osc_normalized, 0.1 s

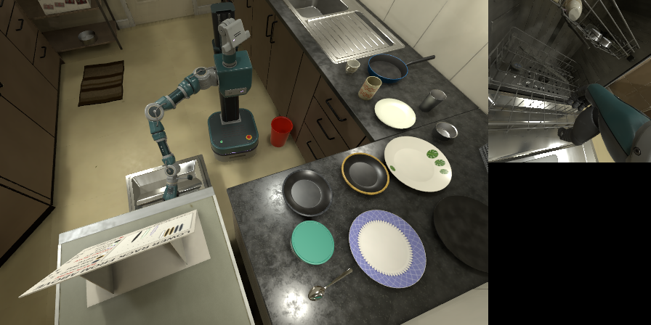R 641 -453 433, 19 -7 -98, 92 -33 20, 51, tips 15 14 124, 21 80 125, 4 80 125, -12 81 122, -28 82 109. Base. Camera 1141 -154 1729, -47 11 -88, 20 98 1

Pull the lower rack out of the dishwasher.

[-0.001, 0.000, -0.050, 0.000, 0.000, 0.000, -0.09, 0.000, 0.000, 0.000, 0.000, 0.000, 0.000, 0.000, 0.000, 0.000, 0.000, 0.000, 0.000, 0.000, 0.000, 0.000, 0.000, 0.000, 0.000]
